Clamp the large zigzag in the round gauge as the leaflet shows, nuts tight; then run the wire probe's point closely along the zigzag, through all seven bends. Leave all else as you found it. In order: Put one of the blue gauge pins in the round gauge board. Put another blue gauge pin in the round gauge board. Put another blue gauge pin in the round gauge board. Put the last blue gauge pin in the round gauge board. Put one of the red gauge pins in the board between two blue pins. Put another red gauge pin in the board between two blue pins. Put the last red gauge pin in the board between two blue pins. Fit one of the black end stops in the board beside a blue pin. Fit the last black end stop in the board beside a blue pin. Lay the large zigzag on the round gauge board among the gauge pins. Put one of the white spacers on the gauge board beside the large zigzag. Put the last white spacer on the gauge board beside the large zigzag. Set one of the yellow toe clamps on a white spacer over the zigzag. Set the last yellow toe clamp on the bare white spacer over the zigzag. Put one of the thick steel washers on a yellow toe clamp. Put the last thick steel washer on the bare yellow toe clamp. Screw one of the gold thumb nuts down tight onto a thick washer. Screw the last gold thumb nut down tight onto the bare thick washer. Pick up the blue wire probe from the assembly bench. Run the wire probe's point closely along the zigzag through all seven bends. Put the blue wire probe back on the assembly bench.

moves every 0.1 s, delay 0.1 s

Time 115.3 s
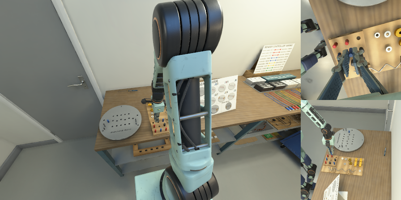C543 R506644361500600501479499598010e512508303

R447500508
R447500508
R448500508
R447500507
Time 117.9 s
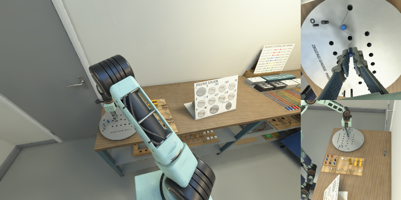C543 R432657370499600500480499598010e475534314

R500505500
R500506500
R500505500
R500504501500500500512
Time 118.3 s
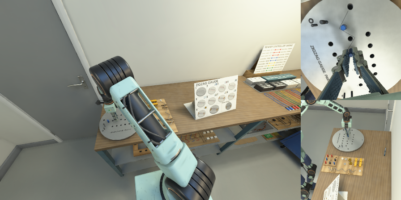C543 R432659370499600501480499598010e474535315

R500503501
R500501500
hold
hold
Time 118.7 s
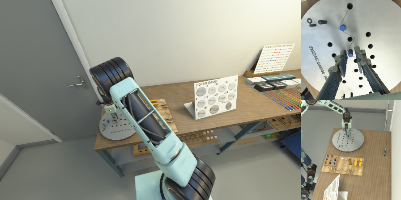C543 R432660370499600500480499598022e474536315

hold
R500490500
R502481500
R510476497
R520477494
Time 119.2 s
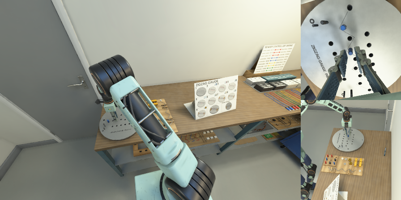C543 R432656371499600501480499598022e475534314

R533485492
R545494489
R551499487
R552500486
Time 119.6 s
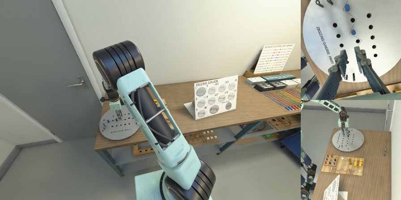C543 R449650366499600501479499598022e486521309

R552500486
R551500487499500499500
R551500487
R552500487
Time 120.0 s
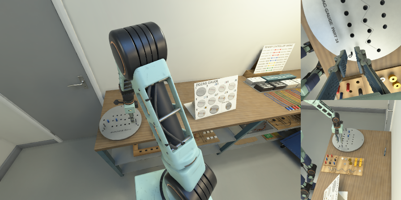C543 R469650361499600501479499598022e495516307

R552500486
R552500486
R551500487
R551501487
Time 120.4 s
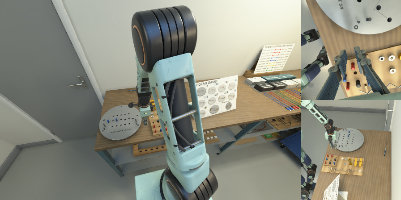C543 R492650356499600501479499598022e506510304

R548502487
R544503489
R530506492
R516509496
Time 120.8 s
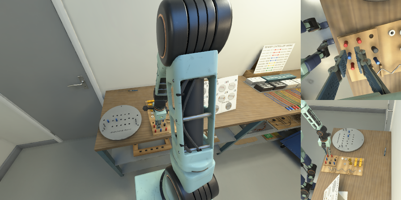C543 R513650351499600501479499598022e516507302

R506507499
hold
hold
hold
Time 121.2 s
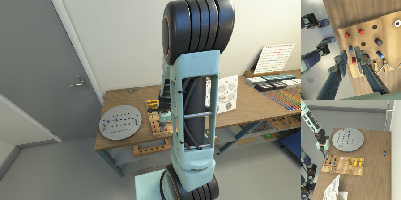C543 R518653350500600501479499598022e517508304

R499507500
R500514500
R500516500
R500513500
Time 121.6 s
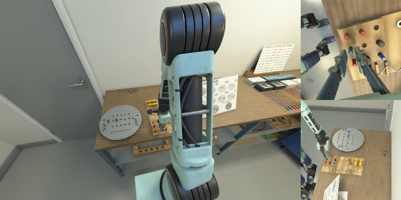C543 R518657350500600501479499598022e516509307

R500508499
hold
hold
R500499501500500500478
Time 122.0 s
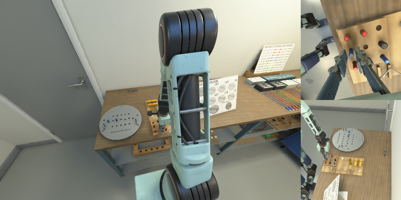C543 R518660350500600501479499598022e516511310

hold
R500500500
hold
hold
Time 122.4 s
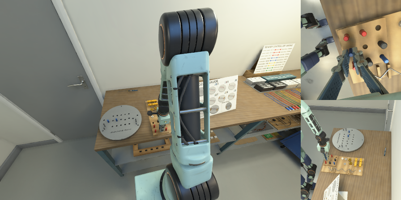C543 R518660350500600501479499598010e516511310

hold
R500499500
R500492500
R499483500
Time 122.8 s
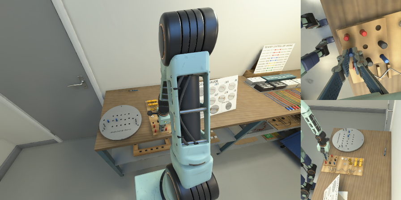C543 R518659350500600501479499598010e516511310

R496473501
R491467503
R479473507
R466482513
